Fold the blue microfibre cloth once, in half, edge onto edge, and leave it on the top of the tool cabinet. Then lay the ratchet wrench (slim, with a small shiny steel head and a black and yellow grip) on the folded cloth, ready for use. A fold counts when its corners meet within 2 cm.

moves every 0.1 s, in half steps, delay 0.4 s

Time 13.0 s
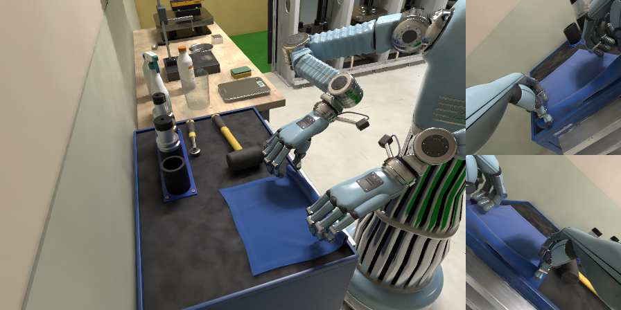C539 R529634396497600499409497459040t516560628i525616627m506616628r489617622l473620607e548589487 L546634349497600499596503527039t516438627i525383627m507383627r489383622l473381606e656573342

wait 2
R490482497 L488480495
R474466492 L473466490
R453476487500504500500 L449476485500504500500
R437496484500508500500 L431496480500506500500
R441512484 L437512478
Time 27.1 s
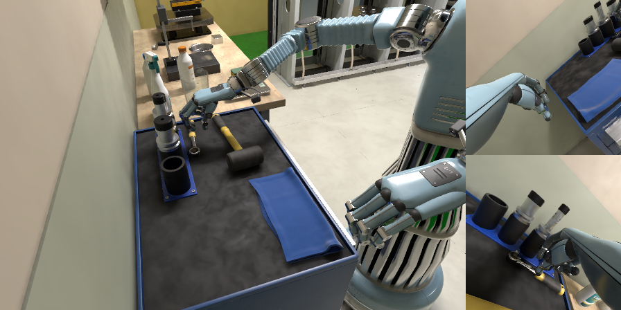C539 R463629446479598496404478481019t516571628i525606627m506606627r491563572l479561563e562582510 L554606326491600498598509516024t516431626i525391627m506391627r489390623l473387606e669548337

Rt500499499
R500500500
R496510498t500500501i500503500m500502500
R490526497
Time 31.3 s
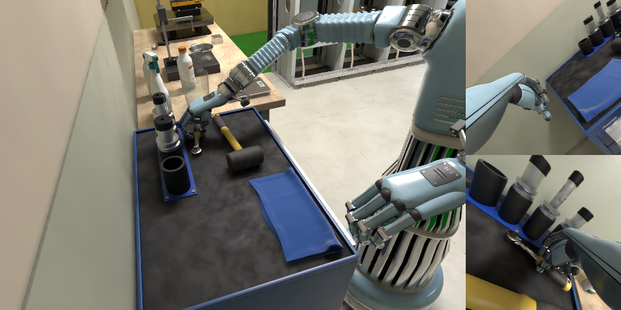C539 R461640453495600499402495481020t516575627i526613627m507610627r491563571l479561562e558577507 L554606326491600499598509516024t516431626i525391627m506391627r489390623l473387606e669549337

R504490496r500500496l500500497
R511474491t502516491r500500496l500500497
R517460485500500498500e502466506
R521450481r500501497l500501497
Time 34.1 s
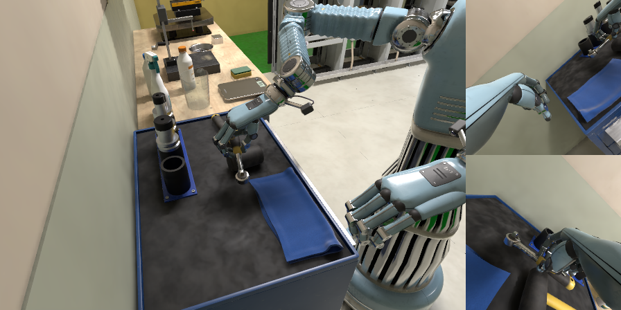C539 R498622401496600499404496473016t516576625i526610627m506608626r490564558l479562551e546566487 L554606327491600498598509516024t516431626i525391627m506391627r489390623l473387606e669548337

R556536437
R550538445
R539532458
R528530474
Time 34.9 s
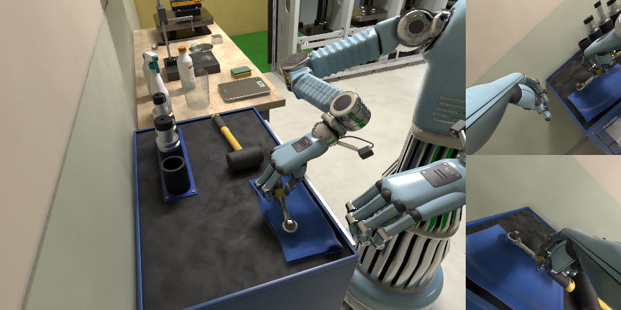C539 R522633372497600500405497469016t517576625i525610627m506607626r490564558l478562551e544595458 L554606326491600499598509516024t516431626i525391627m506391627r489390623l473387606e669548337

R502498500
hold
Rt500509497i499494499m500494499
Rt500501500i500499500m500499500l500501500
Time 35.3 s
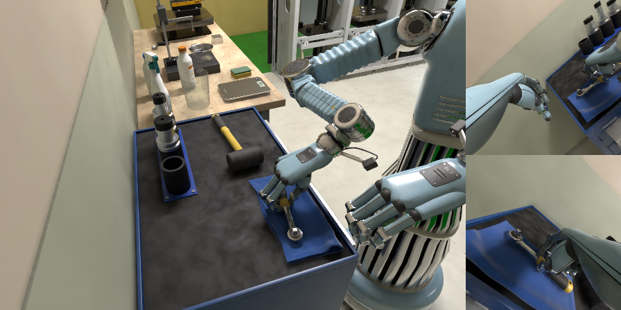C539 R524638370497600499405497469016t517576625i525610627m506607626r490564558l478562551e545598456 L554606326491600499598509516024t516431626i525391627m506391627r489390623l473387606e669548337

Rt500498500i500502500m500502500l500500501
Rt500498501i500504500m500504500l500499500
R500500500t500493501i500507500m500507500r500500502l501500502
Rt500489500i500507501m501508501r500499506l501501503
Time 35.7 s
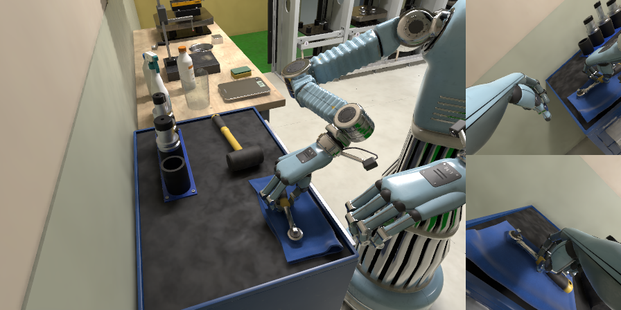C539 R524638370497600499405497469017t516575625i525610627m506607626r490564558l478562551e545598457 L554606326491600499598509516024t516431626i525391627m506391627r489390623l473387606e669549337

Rt499488501i501501501m501504501r500499505l502499506
Rt500495500m501500500r500499508l501499504
Rt500499499m500498500r500500505l502497505
Rt501505497m500499500r500501505l502499504
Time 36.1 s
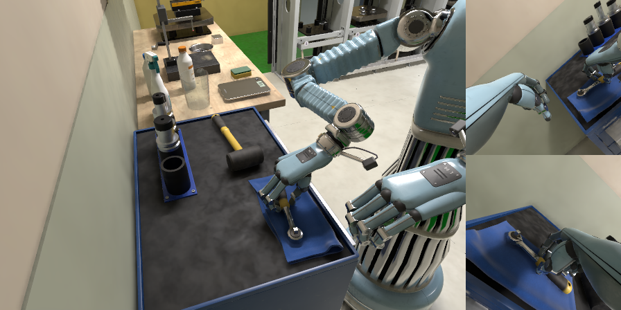C539 R524638370497600499405497469027t516570627i525615627m506613626r490564559l478562552e545598457 L554606326491600499598509516024t516431626i525391627m506391627r489390623l473387606e669548337

Rt501499499i500498499m500499500r500500505l501500505
Rt501506500i499493499m500493499r500500502l501501501
R502486500t500509499i499489498m500490498r500500496l501500497
R502458502t499500500i500502500m500502500r500500501l501500501e490476495
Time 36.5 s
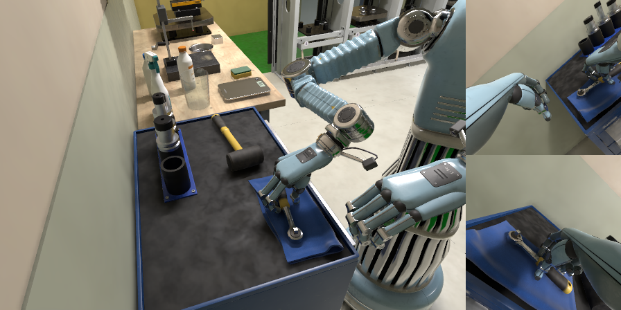C539 R524638370497600499405497469037t516561627i526615628m507614627r490563567l479560559e545598457 L554606326491600499598509516024t516431626i525391627m506391627r489390623l473387606e669548337

R501430508t499487501i500516501m500516501l501500502e484460499
R505414520t500484501i501519501m500518501r500500503l501500502
R508408535i500511500r500500502l501500501
R509406545r500500501
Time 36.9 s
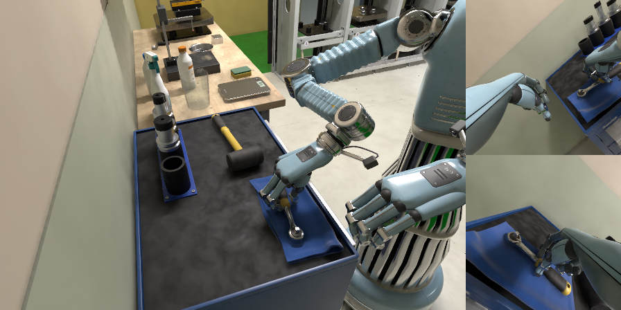C539 R524636370497600499405497469021t517569627i525607626m507607626r490563568l479561560e545598457 L554606326491600499598509516024t516431626i525391627m506391627r489390623l473387606e669549337

R509414547502500500500
R508432539
R506456524
R503480510
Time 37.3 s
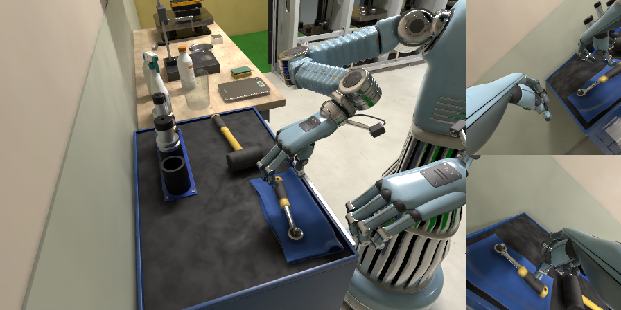C539 R525617375497600498405496469053t516555628i526625627m507625627r491563571l479560563e542589459 L554606326491600499598509516024t516431626i525391627m506391627r489390623l473387606e669549337

hold
R500500500
hold
hold
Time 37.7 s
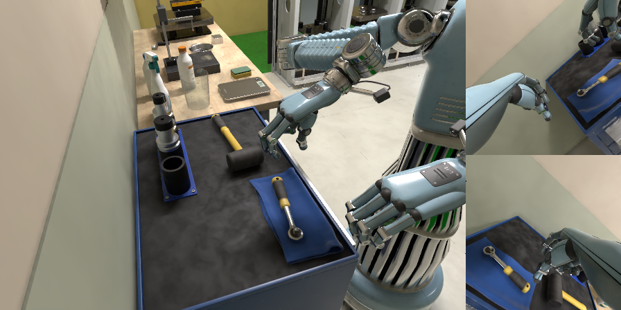C539 R526604382497600499405496469054t516555628i525625627m507625627r491563572l479560563e540580464 L554606326491600499598509516024t516431626i525391627m506391627r489390623l473387606e669549337

hold
hold
hold
hold
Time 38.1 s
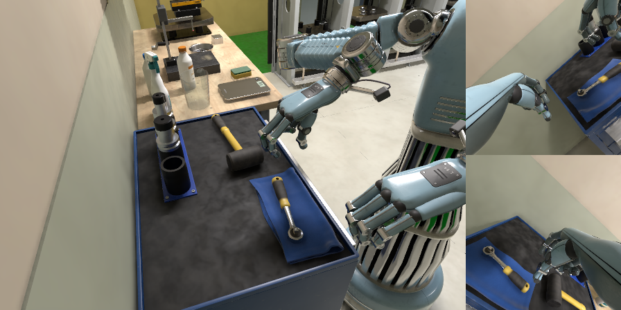C539 R526604382497600499405497469054t516555628i525625627m507625627r491563572l479560563e540580464 L554606326491600499598509516024t516431626i525391627m506391627r489390623l473387606e669549337

hold
hold
hold
hold
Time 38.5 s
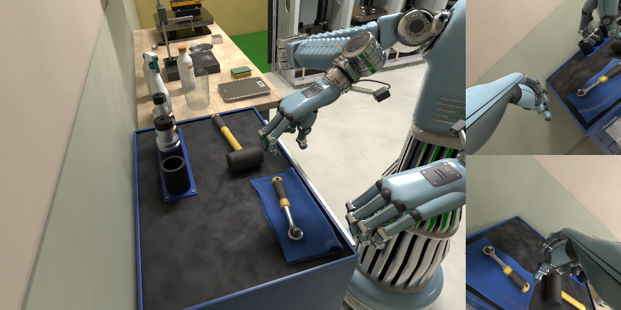C539 R526604382497600499405497469054t516555628i525625627m507625627r491563572l479560563e540580464 L554606326491600499598509516024t516431626i525391627m506391627r489390623l473387606e669549337

done
